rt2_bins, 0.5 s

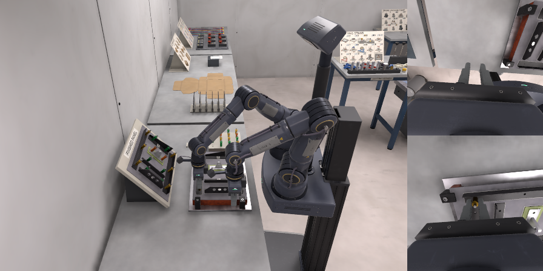R 477 130 938, 0 0 -100, 13 -99 0, 15. L 299 357 1074, 0 0 -100, 13 -99 0, 22. Base. Camera 255 1279 1966, 14 -83 -54, -99 -15 -3

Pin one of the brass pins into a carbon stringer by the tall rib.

0 128 128 128 128 128 128 186 128 128 128 128 128 128 203 128 128 128
